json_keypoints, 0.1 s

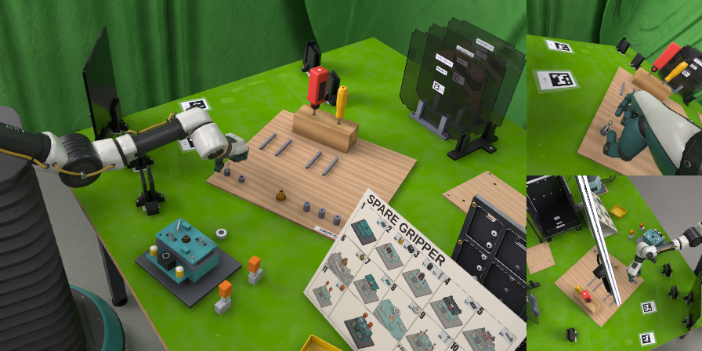R 652 -57 55, 4 20 -98, 84 53 14, 17, tips 17 24 107, 17 69 108, 6 44 74, -10 40 66, -21 39 60. Base. Camera 187 -1209 1088, 34 67 -66, 90 -43 3
{"arm": {"points": [647.5, -81.3, 172.2, 636.7, -67.2, 52.1, 667.7, -47.6, 57.3], "thumb": [16.6, 24.5, 106.6], "index": [16.9, 69.5, 107.6], "middle": [6.5, 43.5, 74.1], "ring": [-9.7, 39.9, 66.3], "little": [-21.0, 39.1, 59.5]}, "base": [0.0, 0.0, 0.000]}

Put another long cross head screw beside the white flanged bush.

{"arm": {"points": [646.7, -81.8, 181.4, 635.4, -67.8, 61.3, 666.9, -47.9, 66.5], "thumb": [16.7, 24.9, 106.8], "index": [16.5, 70.2, 107.5], "middle": [6.5, 43.1, 73.8], "ring": [-9.8, 40.4, 65.8], "little": [-20.9, 39.1, 59.6]}}
